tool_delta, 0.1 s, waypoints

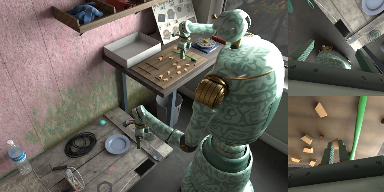R 259 880 1417, 0 100 0, 48 0 88, 15. L -23 1116 896, 0 100 0, 16 0 99, 110. Base. Camera 1746, 0 66 75, 100 0 0

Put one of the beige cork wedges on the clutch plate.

R492527471501500500493 L500500500 B500500500
